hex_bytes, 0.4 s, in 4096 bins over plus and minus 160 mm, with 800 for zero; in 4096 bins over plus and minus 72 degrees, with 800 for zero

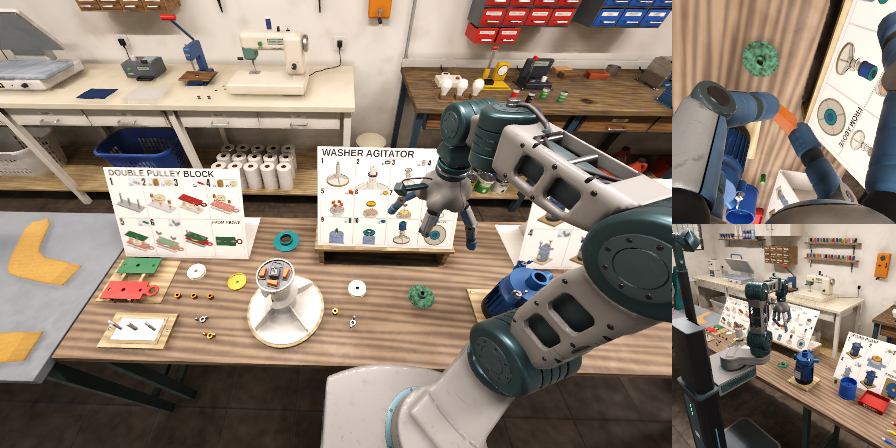R 222 478 415, 2 100 1, 56 -2 83, 18, tips 0 -18 157, 97 0 156, 0 19 158, -97 0 156. Base. Head 3 49. Camera 764, 0 75 66, 100 0 0

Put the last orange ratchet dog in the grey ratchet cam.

C2258A7E280680A4BEFB0800800800800800800800800800800800800800800800800800
